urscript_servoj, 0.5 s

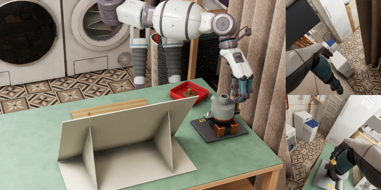R joints 91 10 -78 74 43 -70 55, 849 156 139, -1 1 -100, 98 20 0, 17, tips 20 40 153, 34 77 155, 9 77 154. L joints 34 46 37 87 49 -95 -27, 572 775 199, 0 0 -100, -100 0 0, 119, tips 21 13 152, 30 -130 154, 6 -130 154. Torso joints 514. Camera 2231 -368 1035, -84 11 -53, 12 99 2
servoj([1.5941, 0.1789, -1.3649, 1.2981, 0.7490, -1.2280, 0.9555]) # right
rq_move(219) # right
set_thumb([0.020, 0.040, 0.153]) # right
set_index([0.034, 0.077, 0.155]) # right
set_middle([0.009, 0.077, 0.154]) # right
servoj([0.6014, 0.8044, 0.6430, 1.5170, 0.8530, -1.6592, -0.4732]) # left
rq_move(0) # left
set_thumb([0.021, 0.013, 0.152]) # left
set_index([0.030, -0.130, 0.154]) # left
set_middle([0.006, -0.130, 0.154]) # left
set_torso([0.514])

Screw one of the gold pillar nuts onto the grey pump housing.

servoj([1.5963, 0.1384, -1.3630, 1.2853, 0.6659, -1.3648, 1.1620]) # right
rq_move(222) # right
set_thumb([0.021, 0.039, 0.153]) # right
set_index([0.034, 0.078, 0.155]) # right
set_middle([0.008, 0.077, 0.154]) # right
servoj([0.6006, 0.8038, 0.6436, 1.5212, 0.8528, -1.6606, -0.4712]) # left
